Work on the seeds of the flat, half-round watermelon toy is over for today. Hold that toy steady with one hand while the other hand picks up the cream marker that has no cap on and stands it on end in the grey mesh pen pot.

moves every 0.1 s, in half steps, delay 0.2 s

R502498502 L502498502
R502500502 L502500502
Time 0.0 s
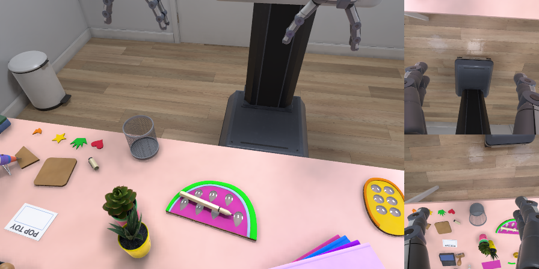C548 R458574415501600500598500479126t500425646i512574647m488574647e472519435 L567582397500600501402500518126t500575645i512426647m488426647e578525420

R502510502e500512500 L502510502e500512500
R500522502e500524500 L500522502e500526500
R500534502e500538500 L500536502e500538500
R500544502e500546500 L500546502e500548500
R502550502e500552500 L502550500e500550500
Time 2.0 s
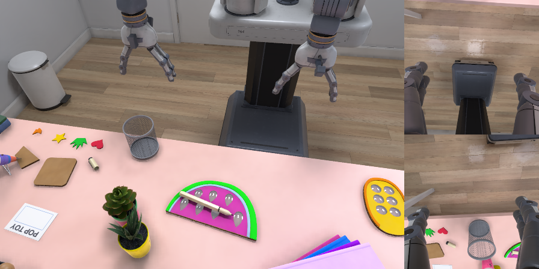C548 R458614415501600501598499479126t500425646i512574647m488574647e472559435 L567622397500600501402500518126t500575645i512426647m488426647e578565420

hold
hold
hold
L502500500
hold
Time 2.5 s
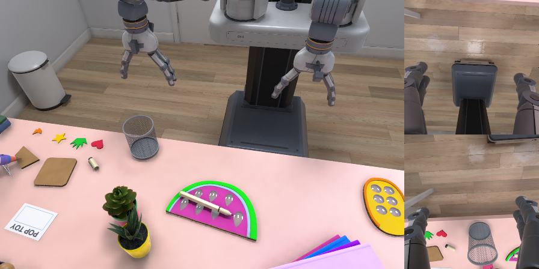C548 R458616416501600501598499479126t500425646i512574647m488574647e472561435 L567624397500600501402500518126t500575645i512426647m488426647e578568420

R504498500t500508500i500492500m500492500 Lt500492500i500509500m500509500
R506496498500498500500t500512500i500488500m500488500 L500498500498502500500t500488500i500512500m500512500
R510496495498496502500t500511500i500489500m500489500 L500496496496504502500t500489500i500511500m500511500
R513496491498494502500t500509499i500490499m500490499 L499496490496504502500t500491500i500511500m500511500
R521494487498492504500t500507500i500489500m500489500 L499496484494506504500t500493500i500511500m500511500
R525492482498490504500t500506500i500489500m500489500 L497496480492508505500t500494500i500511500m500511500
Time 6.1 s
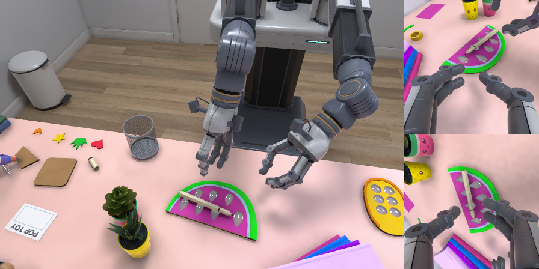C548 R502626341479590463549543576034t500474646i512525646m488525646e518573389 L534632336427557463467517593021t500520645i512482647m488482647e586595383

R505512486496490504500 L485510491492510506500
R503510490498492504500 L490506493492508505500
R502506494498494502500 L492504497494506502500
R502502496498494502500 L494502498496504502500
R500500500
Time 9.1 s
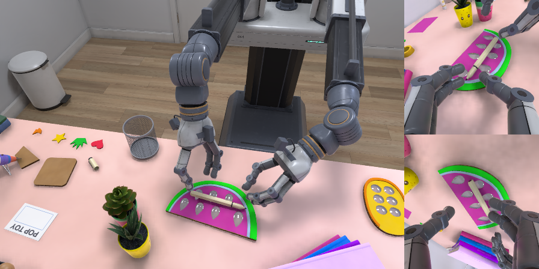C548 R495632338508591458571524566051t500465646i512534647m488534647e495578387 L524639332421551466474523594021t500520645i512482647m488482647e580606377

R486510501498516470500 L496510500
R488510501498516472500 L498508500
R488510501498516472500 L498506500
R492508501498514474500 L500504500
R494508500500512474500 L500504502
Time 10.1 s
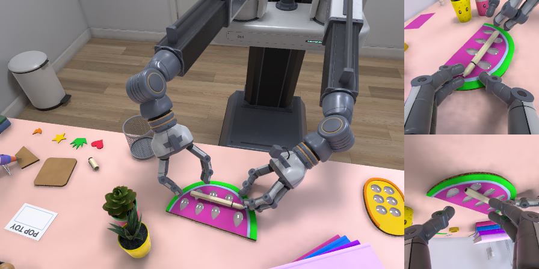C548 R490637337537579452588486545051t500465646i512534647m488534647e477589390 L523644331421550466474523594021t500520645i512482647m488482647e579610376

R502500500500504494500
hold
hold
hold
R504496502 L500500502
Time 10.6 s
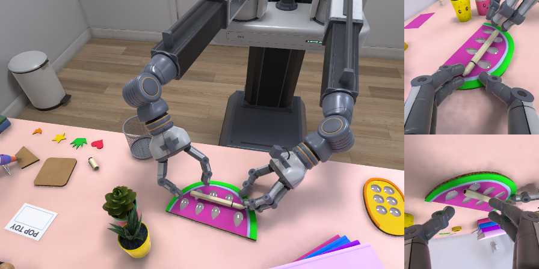C548 R490638337541577450589481542051t500465646i512534647m488534647e476591390 L523645331421550466474523594021t500520645i512482647m488482647e579610376

R506496502500498500500
R512498501 L500502502
R516500499500496500500 L502504504
R520500499 L502504504
R522502499500496498500 Lt500501501
R524504498500496498500 L502504502t500502501
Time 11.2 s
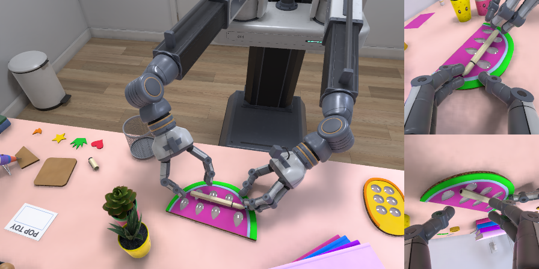C548 R493638337542577451588481544051t500465646i512534647m488534647e478591389 L523645332420550466474523594020t500518645i512482647m488481647e579610377

R522506499500496500500
R518506499502496500500 Lt500503501
R516506499502494500500
R514508499
R510508501500496498500
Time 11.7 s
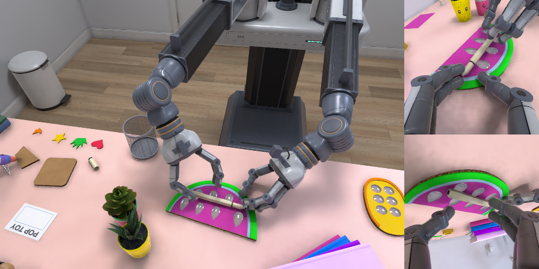C548 R498640336544577453586479547051t500465646i512534647m488534647e481593388 L523645332420550466474523594020t500518645i512482647m488481647e580610377

R506508502500496498500 Lt500504502m500501500
R502506500
R502504500500498500500
R502502500 L500506502t500505501
hold
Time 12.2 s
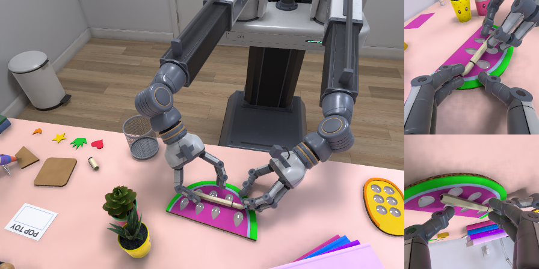C548 R500642336546576455584479550051t500465646i512534647m488534647e481595387 L523645332420550466474523594019t500518646i512482647m488481647e580610377

hold
Lt500505501
Lt500506501
Rt500501500
R498498502t500504500i500497500m500497500
R496498504 L500506502500502498500t500506502m500499500
R494498504i500498500m500498500
R494496502t500506498i500495499m500495499
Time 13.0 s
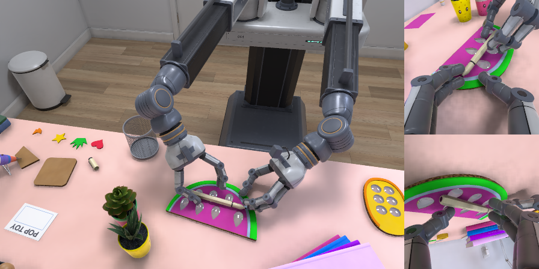C548 R500643336546576455584479550048t500467646i512533647m488533647e481595387 L523645332420550466474523594020t500519645i512482647m488482647e580610377

R494498502t500501500i500499500m500499500
R496498504t500504500i500497500m500497500
R496498504t500502501i500498501m500498501 Lt500507502
R496498502t500504500i500496500m500496500
R494498502t500504500i500495500m500495500
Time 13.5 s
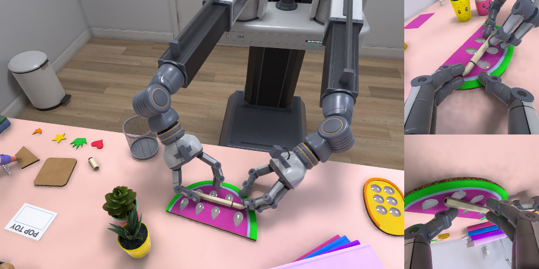C548 R498643337546576455584479550040t500472645i512529646m488529646e480595387 L523645332420550466474523594020t500519645i512482647m488482646e580610376

R494500504t500505500i500495500m500495500
R494500504i500495500m500495500
Rt500505500i500495500m500495500 Lt500507503
R496500502i500495500m500495500
R496500502t500503499i500498499m500498499 Lt500508503
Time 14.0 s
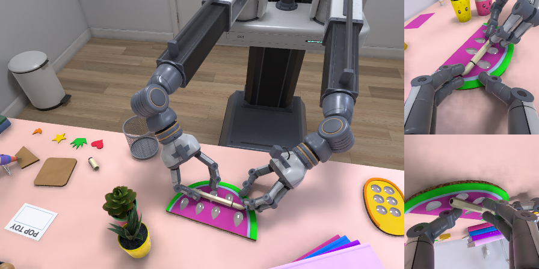C548 R497643337546576455584479550027t500478645i512522647m488522647e479596388 L523645332420550466474523594020t500519645i512482647m488481647e580610376

R496500502t500507498i500495499m500495499
R498498502t500499500i500501500m500501500 L500506504t500508502
Rt500502500i500498500m500498500
Rt500497501i500500501m500500501
hold
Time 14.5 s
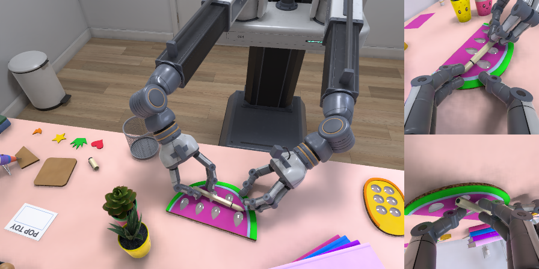C548 R496644338546576455584479550018t500483644i512518646m488518646e478596388 L523645332420550466474523594021t500519646i512482647m488481647e580610376

R500498500
R498500502t500503501i500496500m500496500
Ri500495500m500495500 Lt500508501
R498500502t500505500i500494500m500494500
Rt500506500i500495500m500495500
Rt500506500i500494500m500499500
Rt500500499i500494500 Lt500508502
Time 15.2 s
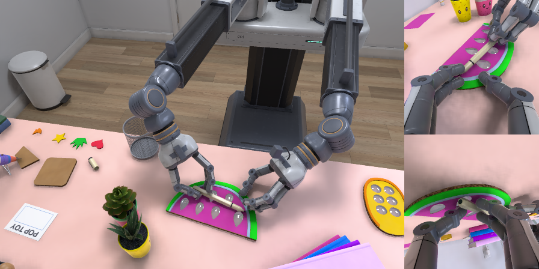C548 R496644338546576455584479550011t500485646i512513647m488513647e478596388 L523645332420550466474523594021t500519645i512482647m488481647e580610376

Rt500502499i500497499m500497499
Rt500506497i500494497m500494498
Rt500510496i500492496m500492497 Lt500509502
Rt500510496i500491496m500493497
R500496502i500490496 Lt500508502
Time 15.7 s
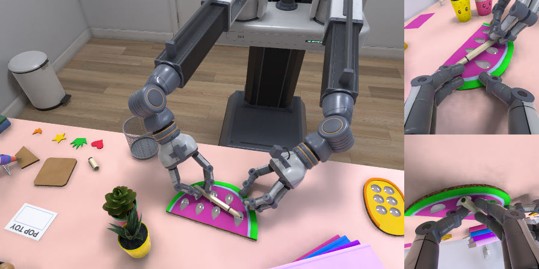C548 R496644338546576455584478550006t500488645i512512647m488510646e478596388 L523645332420550466474523594021t500519645i512482647m488481647e580610376

R500494502
R500488502t500505498i500491496m500499500
R502484502t500502499i500493497m500502501
R500480502t500501500i500494498
R500480502i500499500m500502501 Lt500507503
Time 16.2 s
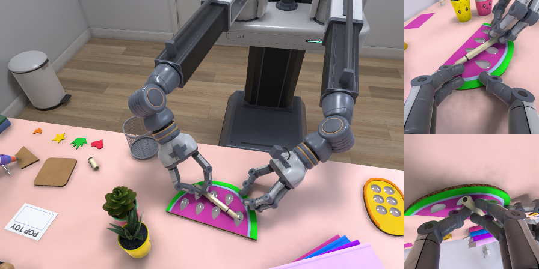C548 R496643338546576455584479550000t500493644i512509646m488505644e478595389 L523645332420550466474523594021t500520645i512482647m488481647e580610376

R498476504t500501500m500501501
R498476506t500503499i500499500m500499500
R497474508t500502502i500498502m500498502
R497476508t500501502 Lt500507502
R495476508t500498501i500502501m500502501
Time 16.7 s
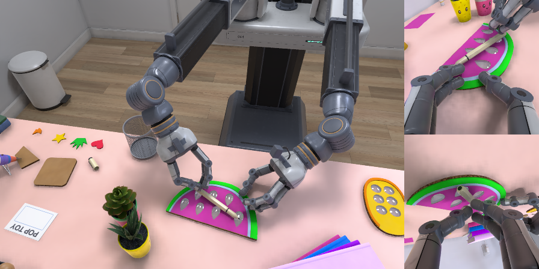C548 R495638339546577455584479550000t500494644i512506645m488506645e477590389 L523645332420550466474523594021t500519646i512482647m488481647e580610376

R496482506t500504498i500496498m500496498
R498490504t500508496i500493497m500493497
R500496502t500510496i500492497m500492497 Lt500507501
Rt500505499i500496499m500496499 L500498500500500500500
Rt500502500i500499500m500499500
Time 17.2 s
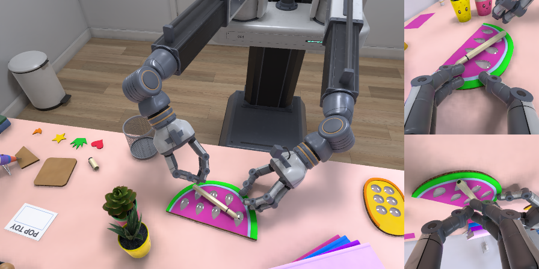C548 R494634340546576455584479550000t500496644i512504646m488504646e477588391 L523645332420550466474523594021t500519646i512482647m488481647e580610376

L500498502
Rt500501499 Lt500504501
Rt500501499 Lt500503501
Lt500502501
Rt500502499
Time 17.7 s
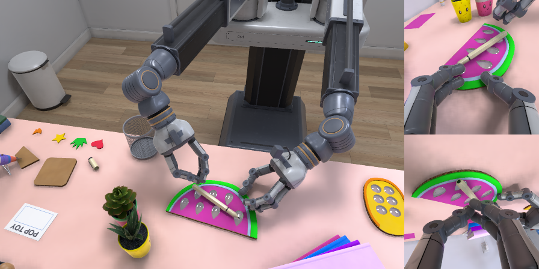C548 R494634340546576455584479550000t500495645i512504646m488504646e477588391 L523644332420550466474523594023t500522646i512482647m488481647e580610376

Rt500503499i500498499m500498499 Lt500501501
hold
Lt500501500
Rt500502499 Lt500501500
Lt500500499
Lt500499500
hold
hold
hold
Lt500499500
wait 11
Lt500499500
hold
hold
hold
hold
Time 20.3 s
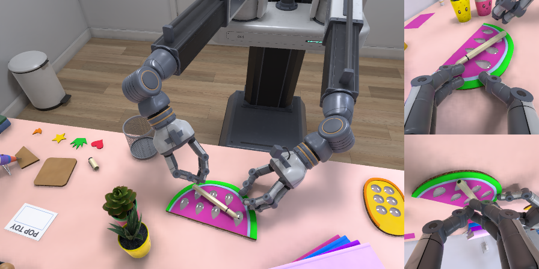C548 R494634340546576455584479550000t500495645i512504646m488504646e477588391 L523645332420550466474522594020t500519646i512482647m488481647e580610376

hold
hold
Lt500501500
hold
hold
hold
hold
Lt500501500
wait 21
Lt500502501
hold
hold
hold
hold
hold
hold
hold
hold
hold
hold
hold
hold
Lt500501500
hold
hold
Lt500502500
hold
hold
hold
hold
Lt500501501
hold
hold
hold
hold
hold
hold
hold
hold
hold
R502498500t500499500i500501500m500501500 L500500502
Rt500492500i500508500m500508500 L500502502
R504498498500502500500t500485500i500515500m500515500 L502504502
R504500498t500484500i500515500m500515500
R504502498 L502504500
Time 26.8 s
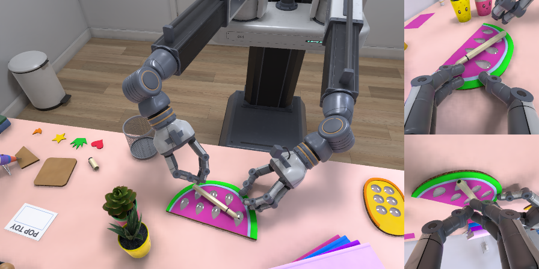C548 R494634340546576455584479550000t500491645i512508646m488508646e477588390 L523645332420550466474523594020t500519645i512482647m488481647e580610377

R504504498500502500500
R504504496
R504506496500502500500
R502508498500502500500 Lt500503501
R504512500
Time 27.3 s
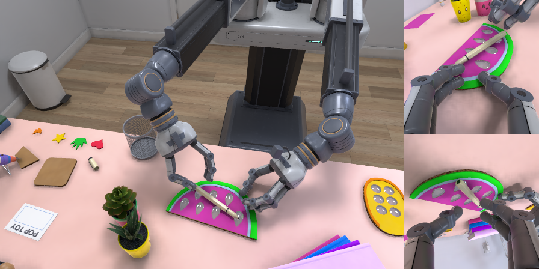C548 R495636339545576454585479548026t500478645i512521646m488521646e478589390 L523645332420550466474522594020t500519645i512482647m488481647e580610376

R502512500500502500500
R502512498
R502514498500504500500
R502516500
R502514500
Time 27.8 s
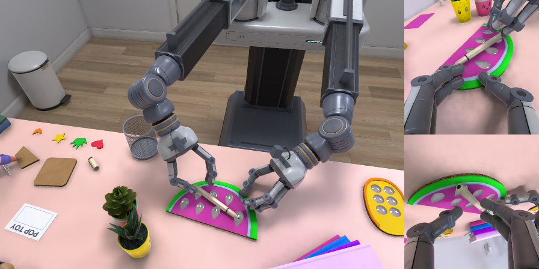C548 R496639338545577454586478547026t500478645i512521646m488521646e479592389 L523645332420550466474522594020t500519645i512482647m488481647e580610376

R500512500 Lt500503501
R500510500
R500508502500502500500 Lt500504501
R500504502
hold
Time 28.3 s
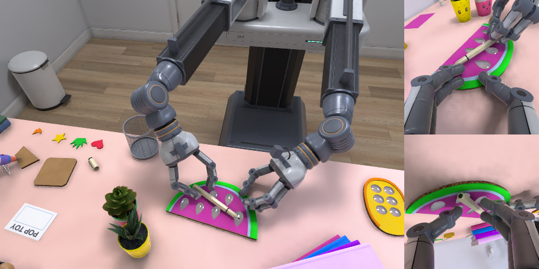C548 R496643338544576453586478546026t500478645i512521646m488521646e479596390 L523645332420550466474522594020t500519645i512482647m488481647e580610376

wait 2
Rt500504500i500495500m500496500
hold
Rt500504500m500496500
Rt500504500i500495500m500495500
Rt500504500i500495500
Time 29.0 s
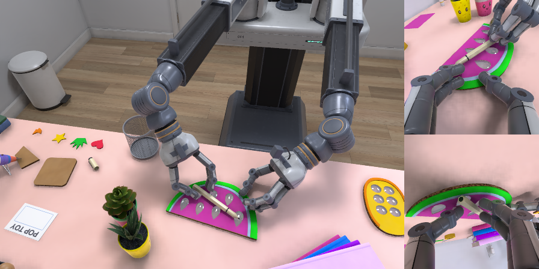C548 R496644338544576453587478545020t500481645i512517646m488518646e479596390 L523645332420550466474522594021t500519645i512482647m488481647e580610376

Rt500504500i500495500m500495500
Rt500504500i500495500m500495500
Rt500504500i500495500m500495500
Rt500504500i500495500m500495500
Rt500499500i500500499m500495500
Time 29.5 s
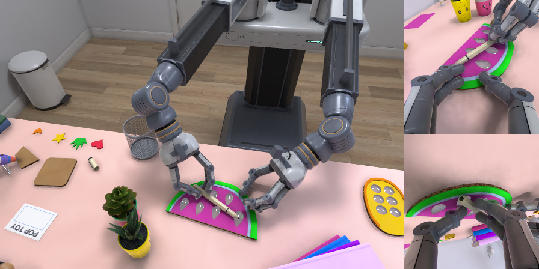C548 R496644338544576453587478545008t500486645i512511647m488511647e479596390 L523645332420550466474522594021t500519645i512482647m488481647e580610376

Ri500500499m500495500
Rt500502499i500497499m500499499
Rt500506499i500494499m500499499
hold
hold
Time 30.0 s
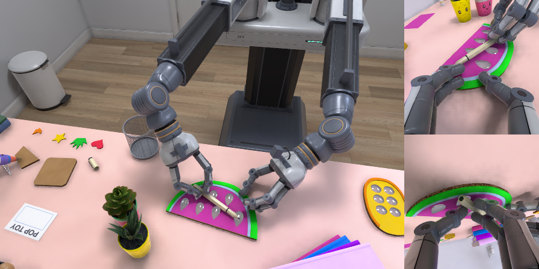C548 R496644338544576453587478545004t500487645i512510647m488506646e479596390 L523645332420550466474522594021t500519645i512482647m488481647e580610376

Ri500494498
hold
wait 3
R502500500
hold
hold
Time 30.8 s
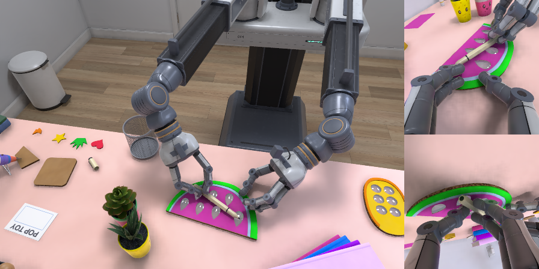C548 R496644338544576453587478545002t500489646i512510647m488506646e479596390 L523645332420550466474522594021t500519645i512482647m488481647e580610376

hold
R502500502500502500500
R500500506500506500500
R501500510500508500500
R501500514500510500500
R499500518500512500500
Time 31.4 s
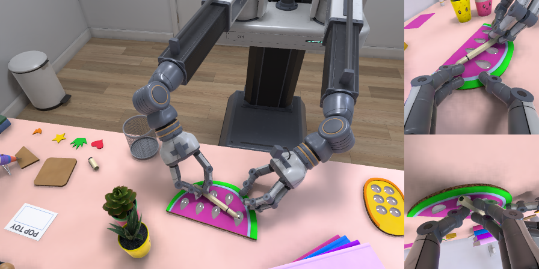C548 R496644339542576451588478542002t500489646i512510647m488506646e480596392 L523645332420550466474522594021t500519645i512482647m488481647e580610376

R499500520500514500500
R499498522500514500500
R500498524500514502500
R498500526500514502500
R498500526500514500500
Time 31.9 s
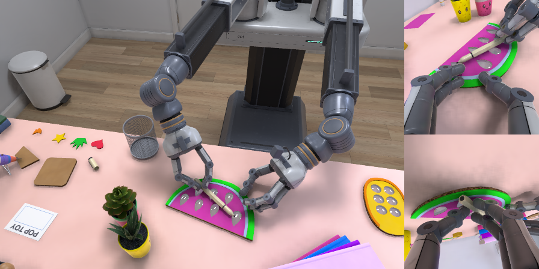C548 R495643343536576447592479532002t500489646i512510647m488506646e483596399 L523645332420550466474522594021t500519645i512482647m488481647e580610376

R498500526500514500500i500492497m500498500
R496500526500512500500
R499500522502510500500
R497500518
R499500512500504500500t500503499
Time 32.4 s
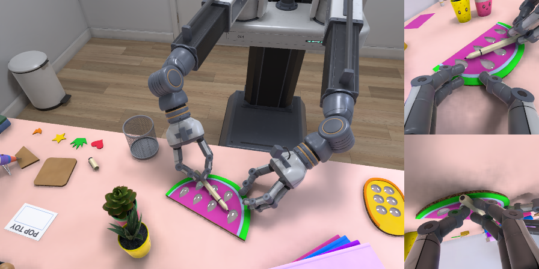C548 R495643349530576443595478522001t500489645i512510648m488504646e487596407 L523645332420550466474522594022t500520645i512482647m488481647e580610376

Lt500502501
hold
hold
R500500502
hold
R498500504
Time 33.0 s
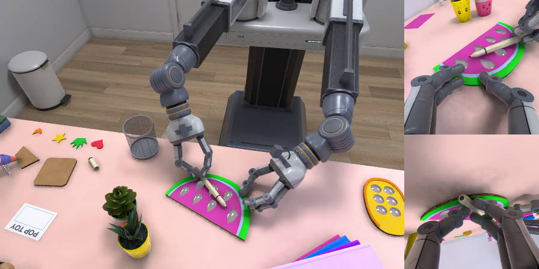C548 R495643350529576442596478520000t500489646i512510647m488504646e487596409 L523645332420550466474522594021t500520646i512482647m488481647e580610376

R496500506 Lt500501500
R495498510
R493498512
R491498515i500491497 L502504500
R491500515
R493500512 Lt500501501
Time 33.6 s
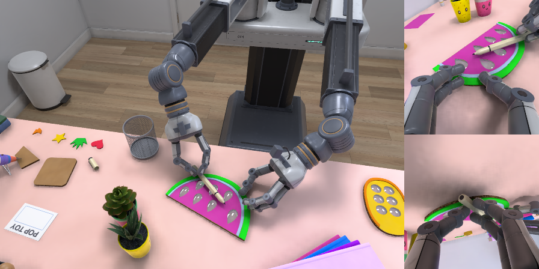C548 R493643353529576442596478520000t500489646i512509647m488504646e486595411 L523645332420550466474522594021t500520645i512482647m488481647e580610376

R493500510
R495500508
R496498506
R498498504
hold
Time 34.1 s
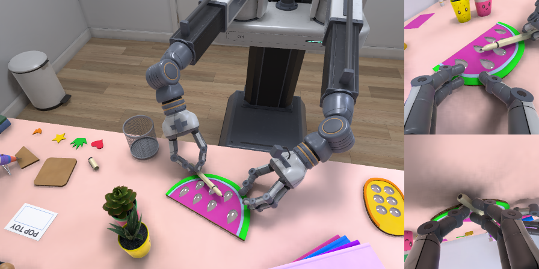C548 R491644355529576442596478520000t500489646i512508647m488504646e484596413 L523645332420550466474522594021t500520646i512482647m488481647e580610376

hold
hold
Rt500502499i500496498
Rt500501500i500499500
Rt500499500i500502500m500502500
Rt500497500i500503500m500503500
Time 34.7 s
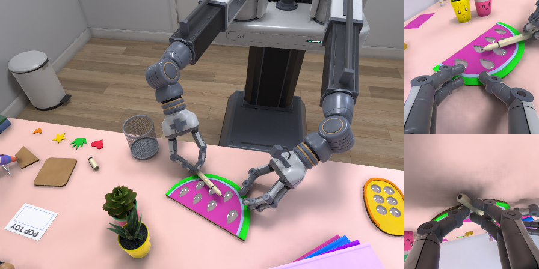C548 R491644355529576442596478520001t500489646i512509648m488504646e484596413 L523645332420550466474522594021t500520646i512482647m488481647e580610376

Rt500496500i500504500m500505500
Rt500492499i500509499m500511500
Rt500494500i500507499m500510501 Lt500501500
Rt500497500m500508501
hold
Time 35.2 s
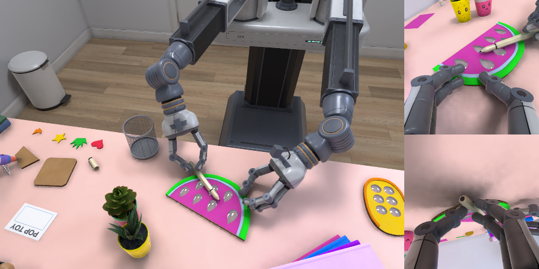C548 R491644355529576442596478520013t500482646i512515647m488511646e484596413 L523645332420550466474522594021t500520646i512482647m488481647e580610376

Rm500502500
hold
Ri500499500m500501500
R502500500502500500500
R502502500
R502504498502500498500
R500504498502500496500
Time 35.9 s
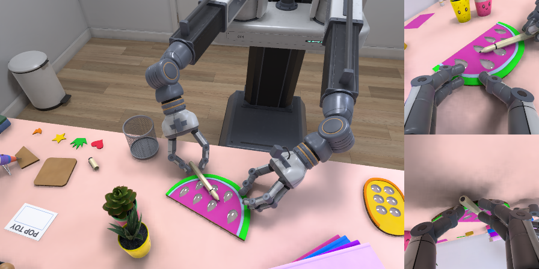C548 R491644355529577443596478520019t500481646i512517647m488517646e484596413 L523645332420550466474522594021t500520645i512482647m488481647e580610376

R500504500
R500502500502500498500 Lt500501501
R502502500502500498500
hold
hold
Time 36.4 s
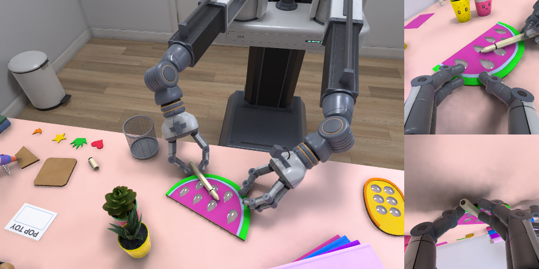C548 R491645355531577444595476519019t500481646i512517647m488517646e483597412 L523645332420550466474522594021t500520645i512482647m488481647e580610376

hold
R500500498
hold
R498500494502498500500
R497500492502496500500
R495500488500494500500t500499500
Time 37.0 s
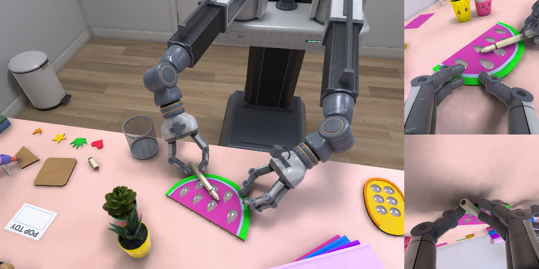C548 R491645354532577445595475520018t500482645i512517647m488517646e483597411 L523645332420550466474522594021t500519646i512482647m488481647e580610376

R495500488500494500500
R495500486500492500500 Lt500502500
R497500486500492500500
R497500484500492500500t500498501
R497500484500494498500t500497501
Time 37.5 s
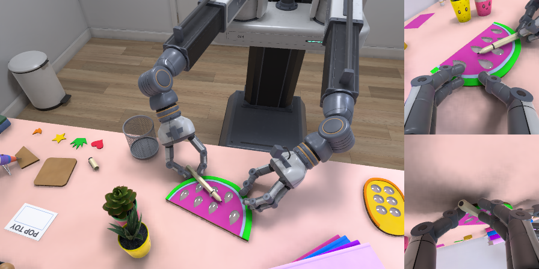C548 R490646351535577447594475525017t500483645i512517647m488517646e480597406 L523645332420550466474522594020t500519645i512482647m488481647e580610376

R497500484500494498500 Lt500503501m500501500
R497500486500494500500t500497501
R499500488500494500500
R499500490500494500500t500496501
hold
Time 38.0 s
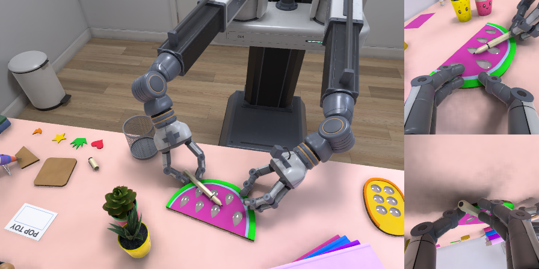C548 R489646348538577449592475530018t500482645i512517647m488517646e477597402 L523645332420550466474523594020t500519645i512482647m488481646e580610376

R502502496 Lt500504501
hold
R502500498t500496502
Lt500504502
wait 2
R500502502
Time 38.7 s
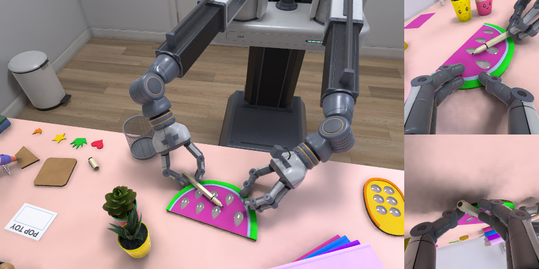C548 R489645347539577449591475532019t500482645i512517647m488517646e476597400 L523645332420550466474523594020t500518645i512482647m488482647e580610376

R498502504t500502501i500496500m500496500
R498502506t500505500i500495500 Lt500505502
R498500506t500506500i500495500m500496500
Rt500506500i500495500m500500501 Lt500505501
Rt500503500i500495500m500501500 Lm500500501
Rt500502499i500498499m500498499 Lt500506501
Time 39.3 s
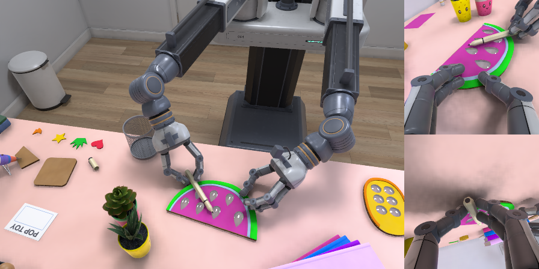C548 R488646348539577449591475532010t500487646i512513647m488514647e476597401 L523645332420550466474522594020t500519646i512482647m488482647e580610376

Rt500505498i500496498m500494498
Rt500504498i500497498m500495499
Rt500505498 Lm500499500
Ri500497499 Lm500498500
hold
